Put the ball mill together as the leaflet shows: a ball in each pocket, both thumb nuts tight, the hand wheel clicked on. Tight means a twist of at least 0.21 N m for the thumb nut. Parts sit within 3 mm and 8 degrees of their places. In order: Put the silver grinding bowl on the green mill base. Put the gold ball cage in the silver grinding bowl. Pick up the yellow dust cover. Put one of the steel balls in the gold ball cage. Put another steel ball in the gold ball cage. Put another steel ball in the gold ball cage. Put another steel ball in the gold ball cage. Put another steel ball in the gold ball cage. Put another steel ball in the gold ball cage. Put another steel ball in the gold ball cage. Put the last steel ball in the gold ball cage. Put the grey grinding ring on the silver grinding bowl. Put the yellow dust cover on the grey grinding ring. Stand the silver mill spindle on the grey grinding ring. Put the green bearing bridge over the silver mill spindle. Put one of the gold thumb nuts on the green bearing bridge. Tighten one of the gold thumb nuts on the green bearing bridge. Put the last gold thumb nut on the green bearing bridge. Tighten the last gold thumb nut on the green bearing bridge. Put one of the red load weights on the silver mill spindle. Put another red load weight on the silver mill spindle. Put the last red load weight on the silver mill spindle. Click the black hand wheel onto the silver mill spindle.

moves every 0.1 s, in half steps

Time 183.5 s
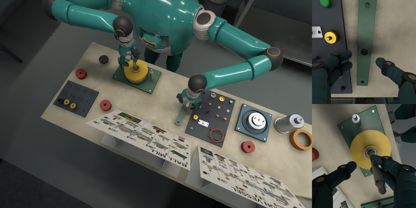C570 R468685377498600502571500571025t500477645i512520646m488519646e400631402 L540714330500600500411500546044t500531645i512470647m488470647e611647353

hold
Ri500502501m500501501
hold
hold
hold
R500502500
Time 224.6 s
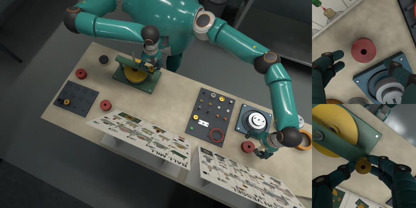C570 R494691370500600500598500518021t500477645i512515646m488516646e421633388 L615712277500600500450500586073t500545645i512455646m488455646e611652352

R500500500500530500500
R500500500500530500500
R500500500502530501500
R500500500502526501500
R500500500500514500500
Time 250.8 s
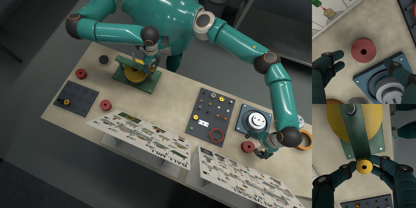C570 R493691370500600501557500582021t500480646i512517646m488519646e421639386 L615712277500600500450500586073t500545645i512455646m488455646e611652352

R500500500500528500500
R500500500500532500500
R500500500500532500500
R502500501500530500500
R502500501500530500500
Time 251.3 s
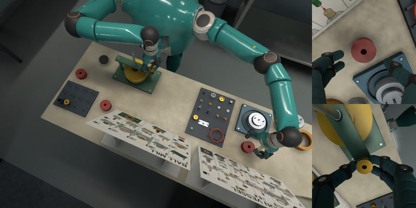C570 R494691370500600500578500563021t500480646i512517646m488519646e421637386 L615712277500600500450500586073t500545645i512455646m488455646e611652352

R500500500500532500500
R500500500500532500500
R500500500500530500500
R500500500500530500500
R500500500500532500500
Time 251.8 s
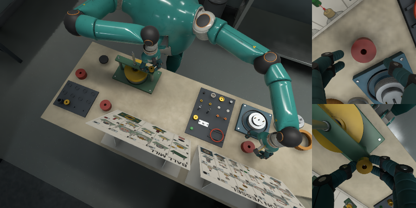C570 R494691370500600500591500541021t500480646i512517646m488519646e421635387 L615712277500600500450500586073t500545645i512455646m488455646e611652352

R500500500500532500500
R500500500502530501500
R500500500502530501500
R500500500499530502500
R500500500499532502500
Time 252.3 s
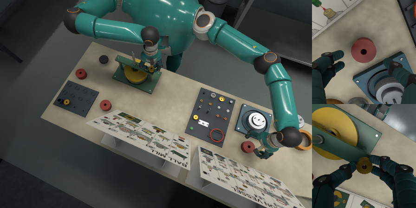C570 R494691370500600501599500513021t500480646i512517646m488519646e422633388 L615712277500600500450500586073t500545645i512455646m488455646e611652352

R502500501500532500500
R500500500500524500500
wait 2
Rt500504498i500498499m500497499
Rt500501500i500499500m500499500
Rt500499500i500501500m500501500
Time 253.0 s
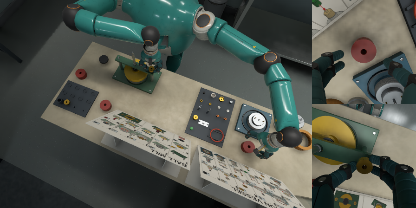C570 R494691370499600501600501493023t500479646i512518647m488519647e422631389 L615712277500600500450500586073t500545645i512455646m488455646e611652352

Rt500498500i500502500m500502500
Rt500497500i500504500m500504500
Rt500496500i500504500m500504500
Rt500497500m500502500
Rt500499500i500502500m500501500
hold
Ri500501500
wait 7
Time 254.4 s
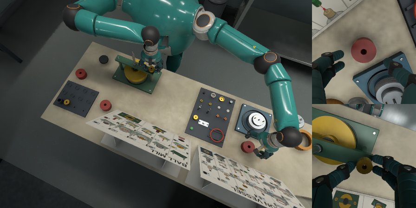C570 R494691370499600501600501493031t500475646i512523647m488523647e422631389 L615712277500600500450500586073t500545645i512455646m488455646e611652352

R500500500500486500500
R500500500500462500500
R500500500500444500500
R500500500500438500500
R502500501501438498500
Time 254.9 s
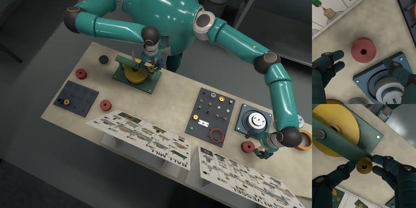C570 R494691370499600500596501529031t500475646i512523647m488523647e422633388 L615712277500600500450500586073t500545645i512455646m488455646e611652352

R502500501501438498500
R500500500500438500500
R500500500500438500500
R500500500500438500500
R500500500500438500500
